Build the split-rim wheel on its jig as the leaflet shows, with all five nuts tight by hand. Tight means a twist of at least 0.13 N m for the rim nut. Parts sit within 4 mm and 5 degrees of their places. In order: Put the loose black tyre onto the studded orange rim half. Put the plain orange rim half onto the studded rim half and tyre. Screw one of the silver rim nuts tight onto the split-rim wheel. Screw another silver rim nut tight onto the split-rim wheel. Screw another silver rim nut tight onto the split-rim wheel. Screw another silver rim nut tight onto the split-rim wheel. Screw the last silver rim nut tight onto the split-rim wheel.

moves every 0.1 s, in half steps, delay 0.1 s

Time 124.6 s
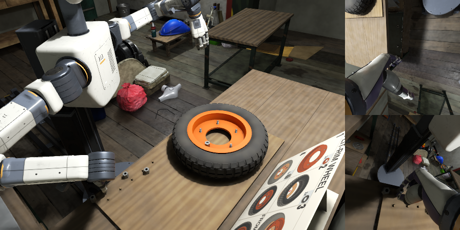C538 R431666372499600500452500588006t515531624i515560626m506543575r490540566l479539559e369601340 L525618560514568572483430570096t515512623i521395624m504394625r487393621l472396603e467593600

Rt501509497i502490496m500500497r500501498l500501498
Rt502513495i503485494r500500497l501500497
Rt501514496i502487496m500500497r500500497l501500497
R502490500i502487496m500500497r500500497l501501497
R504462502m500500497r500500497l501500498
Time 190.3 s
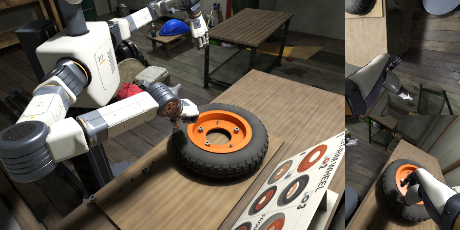C538 R494635407489598518570495572013t514527624i515566625m507543574r490541565l478539560e414588332 L525618560514568572483430570096t515512623i521395624m504394625r487393621l472396603e467593600

R395502429495462494500
R396502431493462495500
R394502432493464495500
R394500432493464495500e400558521
R393502430495464494500
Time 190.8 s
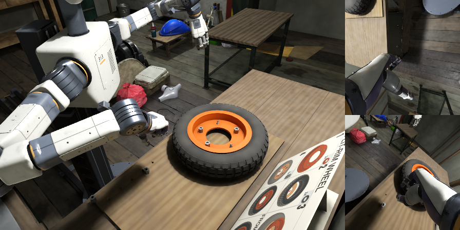C538 R468635390491599510544495590013t514527624i515566625m507543574r490540566l478539560e386601334 L525618560514568572483430570096t515512623i521395624m504394625r487393621l472396603e467593600

R396502431495464494500
R396502431493464495500
R396502431493462495500
R398504431493464495500
R402516433494466497500e430506540
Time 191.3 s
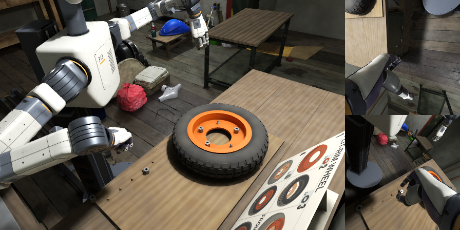C538 R443635373497600504515497599013t514527624i515566625m507543574r490540566l478539560e366613343 L525618560514568572483430570096t515512623i521395624m504394625r487393621l472396603e467593600

R411534440494470497500e428478540
R430558454496478498500e437450533
R454576469496486500500e451454526
R476580483
R487572489
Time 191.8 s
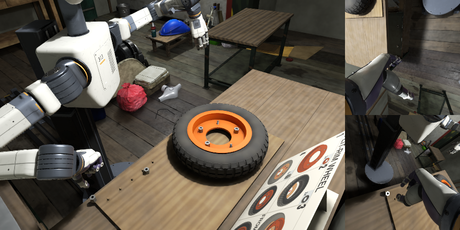C538 R426645362499600501496499600013t514527624i515566625m507543574r490540566l478539560e353607350 L525618560514568572483430570096t515512623i521395624m504394625r487393621l472396603e467593600

R493546493500500500500
hold
R500502500
hold
hold
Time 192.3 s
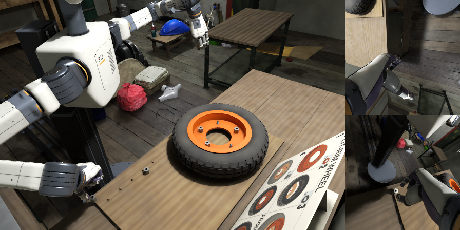C538 R424655360499600500495500600013t514527624i515566625m507543574r490540566l478539560e352606351 L525618560514568572483430570096t515512623i521395624m504394625r487393621l472396603e467593600

hold
hold
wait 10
R501516506500502500500t501497500i500504500
R501532510500504500500
R499542510500504500500
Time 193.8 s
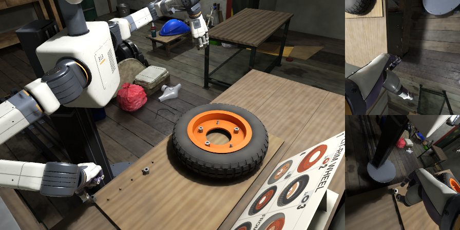C538 R425657361499600500496500600015t515525624i515568625m507544574r490540566l478539560e352606351 L525618560514568572483430570096t515512623i521395624m504394625r487393621l472396603e467593600

R499540506t500499500
R500538502e500504500
R500532500e502508500
R500518500
hold
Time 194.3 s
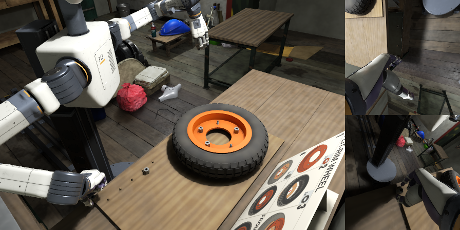C538 R424666362499600500497500600018t515524624i515570625m507544574r490540566l478539560e352607352 L525618560514568572483430570096t515512623i521395624m504394625r487393621l472396603e467593600

R500500500
R500500500
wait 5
Rt500504500i500496500
hold
Rt500504500i500496500
Rt500504500i500496500
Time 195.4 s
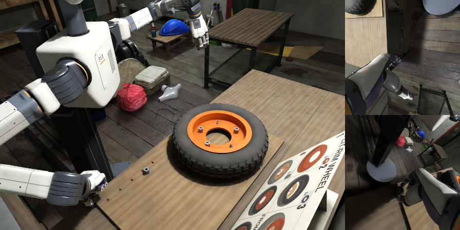C538 R425666362499600500497500600012t515528624i515567625m507544574r490540566l478539560e352607352 L525618560514568572483430570096t515512623i521395624m504394625r487393621l472396603e467593600

Ri500496500
Rt500503500i500496500
Rt500503500i500496500
Rt499503500i500496500
Rt499501500
Rt500504499i500495499
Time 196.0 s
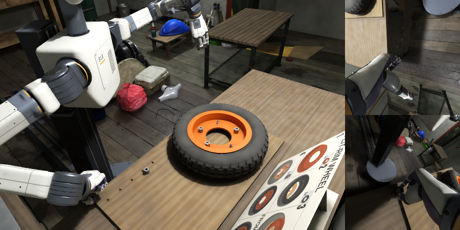C538 R425666362499600500497500600006t515532624i515561626m507544574r490540566l478539560e352607352 L525618560514568572483430570096t515512623i521395624m504394625r487393621l472396603e467593600

Rt501510497i501491497m500500497r500500497l501500497
Rt502514495i502487495
Rm500500497r500500497
Rt501514496i502486495m500500497r500500497l501501498
Rm500500497l501501498
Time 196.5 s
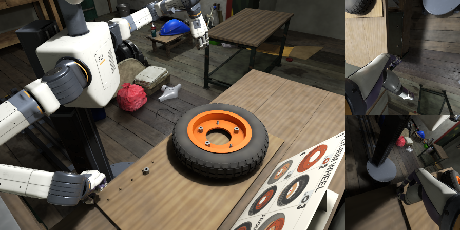C538 R425666362499600500497500600004t515533624i516560625m507544570r490540562l479540556e352607352 L525618560514568572483430570096t515512623i521395624m504394625r487393621l472396603e467593600

R502500500m500500497r500500497l500500498
R502484500m500500497r500501497l500500498
R504456502
R506424503t502514496m500500497r500501497l500501498
R508402503e506498495
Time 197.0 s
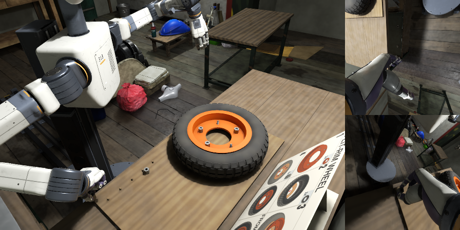C538 R425661362499600500497500600004t515533624i516560625m507544566r490541559l479540553e351606352 L525618560514568572483430570096t515512623i521395624m504394625r487393621l472396603e467593600

R521394506500504500500e519498486
R538398512500510500500m500501498r500501499l500501499e530498477
R563422523500520502500e544492465
R588454530500530502500e560486457
R607482536500536502500r500502499l500500499e571484454
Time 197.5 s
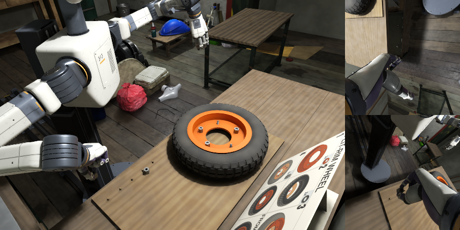C538 R434638365499600500506500600004t515533624i516560625m507545563r490542556l478542551e357605348 L525618560514568572483430570096t515512623i521395624m504394625r487393621l472396603e467592600

R613494537502538500500
R613500537502538498500
R611502538500540498500
R611502538500540498500
R613502537500540498500
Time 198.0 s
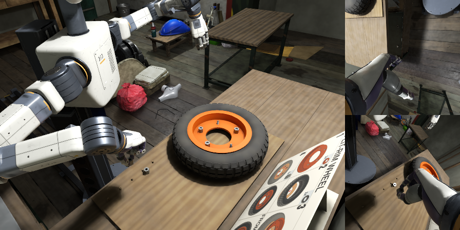C538 R464637375498600500540501591004t515533624i516560625m507545563r490543556l478542551e379599336 L525618560514568572483430570096t515512623i521395624m504394625r487393621l472396603e467593600

R615502537500540498500
R613500537500540498500
R613500539500540498500
R613498539500540498500
R613498537500540498500
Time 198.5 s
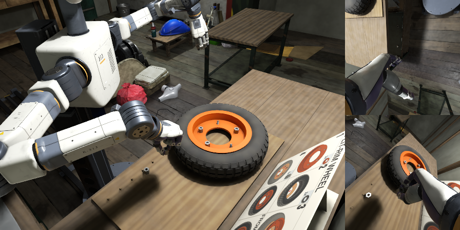C538 R489637384498600501566501576004t515533624i516560625m507545563r490543556l478542551e398595332 L525618560514568572483430570096t515512623i521395624m504394625r487393621l472396603e467593600

R615498537500540498500
R615500537500540498500e606478512
R613500537500540498500
R613500536500540498500
R613500537500540498500
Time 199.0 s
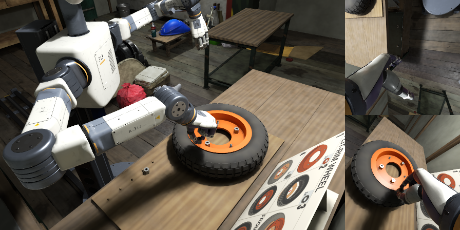C538 R516637393498600501587501550004t515533624i516560625m507545563r490543556l478542551e424590334 L525618560514568572483430570096t515512623i521395624m504394625r487393621l472396603e467593600

R607512536498536498500
R599530535498532498500e594490544
R580548527498524498500
R554554516500514498500
R527546507
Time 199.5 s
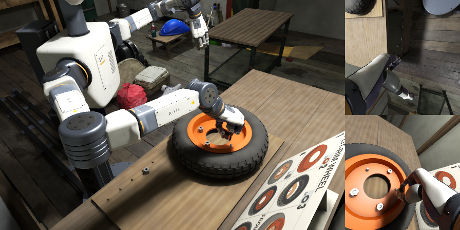C538 R540644402499600501597501526004t515533624i516560625m507545563r490543556l478542551e450588345 L525618560514568572483430570096t515512623i521395624m504394625r487393621l472396603e467593600

R510528501
hold
hold
hold
hold
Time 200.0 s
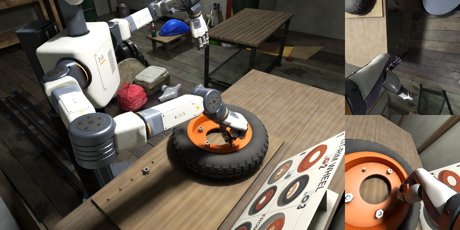C538 R541648402499600501597500525004t515533624i516560625m507545563r490543556l478542551e452590345 L525618560514568572483430570096t515512623i521395624m504394625r487393621l472396603e467593600

hold
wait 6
R502504498
R504508498
R506510495
R506510497
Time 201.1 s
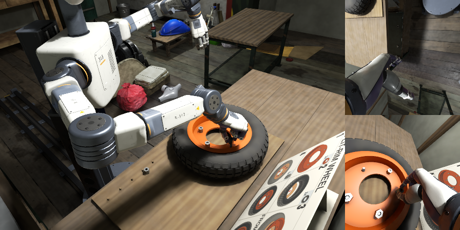C538 R542649401499600501597500525004t515533624i516560625m507545563r490543556l478542551e452590346 L525618560514568572483430570096t515512623i521395624m504394625r487393621l472396603e467593600

R504508498
R502508500
R500508498
R500512500
R500510500
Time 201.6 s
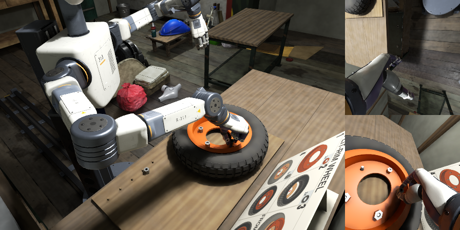C538 R542651401499600501597500525003t516534624i516559625m507545563r490544556l478542551e452591346 L525618560514568572483430570096t515512623i521395624m504394625r487393621l472396603e467593600

R500508500
R500504500i502488496
hold
hold
R500502500
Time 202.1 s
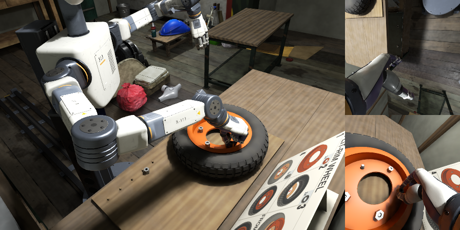C538 R542652401500600501597500525004t516533624i516559625m507545563r490544556l478542551e452592346 L525618560514568572483430570096t515512623i521395624m504394625r487393621l472396603e467593600

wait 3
Rt502516495
hold
hold
R500502502490488497500t501512496i501491497
R498502504481474494500t500504499i500497499
R498504504475466491500t500499500i500501500
R498504504475466491500t500497500i500503500
R496504504477466491500t500497500i500503500
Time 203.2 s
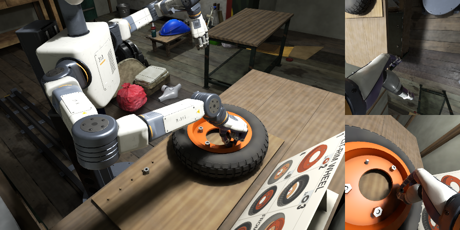C538 R542652401504600491592500538006t516532625i515561625m507545563r490544556l478542551e453591346 L525618560514568572483430570096t515512623i521395624m504394625r487393621l472396603e467593600

R495504507479468492500e502490502
R488502517485478496500m500500502r500499501l500499501
R481500526t500499500r500499502
R474500517t499500500m499499506r500498506l501498505
R479500494i499501500m499499504r500499504l501499504
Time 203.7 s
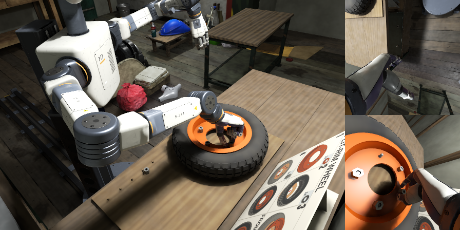C538 R539653405512597478582503557010t516529624i516564625m507545564r490542557l478541552e453590346 L525618560514568572483430570096t515512623i521395624m504394625r487393621l472396603e467593600

R502500464m500499507r500498506l501499506
R528500448m500500505r500499505
R547500471i500499500m500500505r500499503l500500503
R545502503i500494499r500500502
R515502543l500500501e531496521
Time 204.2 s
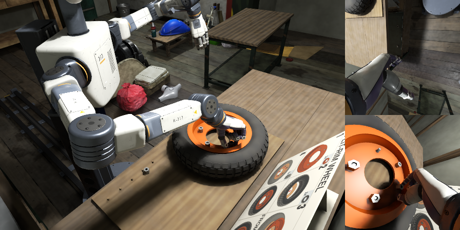C538 R542653398512597478582502557011t515529625i515567626m506543573r490540565l479539558e452591345 L525618560514568572483430570096t515512623i521395624m504394625r487393621l472396603e467593600

R478500555i500499500e513490511
R453500533
R454498499t506507499
R485498457t502503499
R518502444500500500500
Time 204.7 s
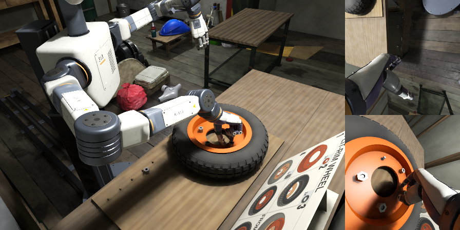C538 R538653404512597478582502557010t515529624i515565626m506543574r490540566l479539559e451590345 L525618560514568572483430570096t515512623i521395624m504394625r487393621l472396603e467593600

R543504469
R546504499
R517500542
R480498555
R453498533e487492491
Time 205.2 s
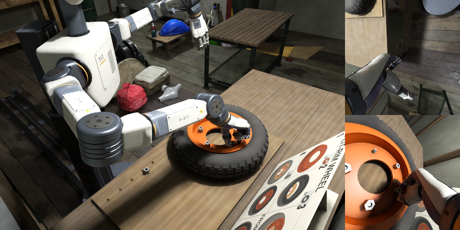C538 R545653401512597478582503557012t514527624i515565626m506543574r490540566l479539559e455590348 L525618560514568572483430570096t515512623i521395624m504394625r487393621l472396603e467593600

R452496499
R485498457
R522502445
R547504471
R548506499
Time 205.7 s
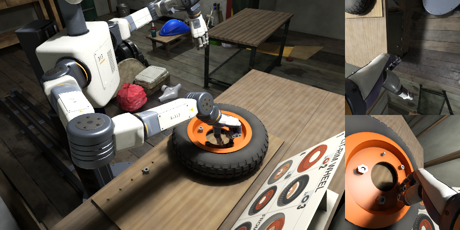C538 R541653399513597478582502557012t515529624i515569626m506543574r490540566l479539559e452590346 L524618560514568572483430570096t515512623i521395624m504394625r487393621l472396603e467593600

R515502541i500497499
R478498555
R454498535t502502500e487492491
R456498499t504506500
R487500457
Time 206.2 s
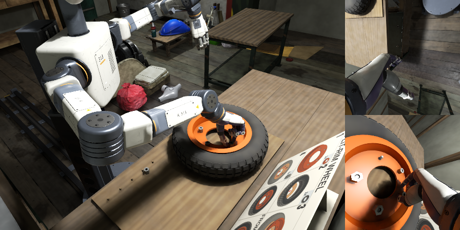C538 R540653406512597478582502557012t514527624i515564625m506543574r490540566l479539559e455590348 L525618560514568572483430570096t515512623i521395624m504394625r487393621l472396603e467593600

R522502443
R545502469
R546504501t500499500
R515502543
R480498557
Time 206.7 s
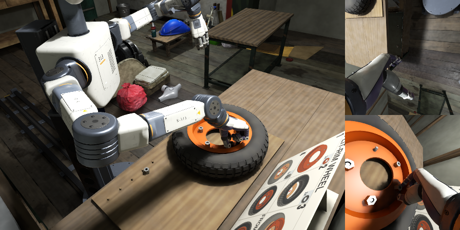C538 R544653399512597478582502557010t515529625i515565625m506543574r490540566l479539559e454590347 L525618560514568572483430570096t515512623i521395624m504394625r487393621l472396603e467593600

R455498533
R454496499t505507499e469496479
R485500457e469496479
R520502445t500501500e489496493
R545504471
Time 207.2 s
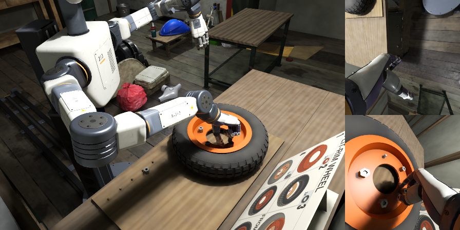C538 R538653402513597479582502557011t515529624i515566626m506543574r490540566l479539559e451589345 L524618560514568572483430570096t515512623i521395624m504394625r487393621l472396603e467592600

R546504501
R515500543
R478498553
R453496533
R455496497t505507499
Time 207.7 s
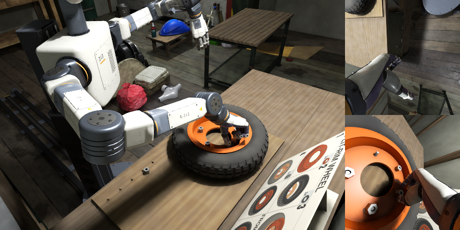C538 R543654404512597478582503557016t511523625i515565625m506543574r490540566l479539559e455589348 L525618560514568572483430570096t515512623i521395624m504394625r487393621l472396603e467593600

R487500457
R522502445t501501500
R545502471e517494512
R544504501t500499500
R513500541
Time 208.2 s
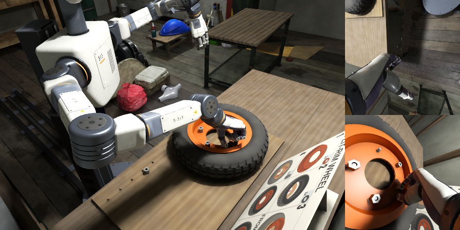C538 R543653399512597478582502557010t515529625i515565625m506543574r490540566l479539559e454589347 L525618560514568572483430570096t515512623i521395624m504394625r487393621l472396603e467593600

R480500555
R464498540t502502500
R468498516t505507499
R481500496t502504499
Rt500501500
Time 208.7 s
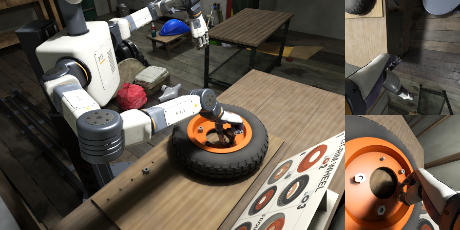C538 R539653406512597478582502557010t515529624i515565625m506543574r490540566l479539559e454589347 L525618560514568572483430570096t515512623i521395624m504394625r487393621l472396603e467593600

hold
hold
hold
hold
hold
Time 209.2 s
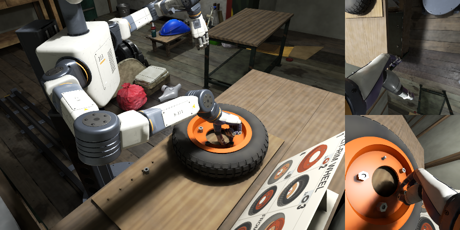C538 R539653406512597478582502557010t515529625i515565625m506543574r490540566l479539559e454589347 L525618560514568572483430570096t515512623i521395624m504394625r487393621l472396603e467593600

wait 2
R491500493
R486500483
R502500462
R527500451
R545502471
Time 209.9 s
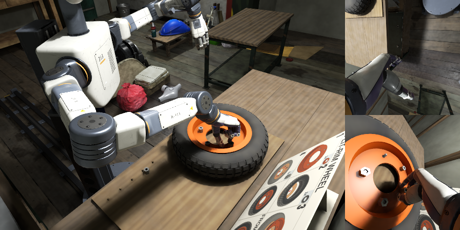C538 R538653402512597479582502557011t515529625i516567626m506543574r490540566l479539559e451590345 L525618560514568572483430570096t515512623i521395624m504394625r487393621l472396603e467593600

R546504499e533496522
R515502541e531490523
R480498557
R454498535
R454496501t505506499
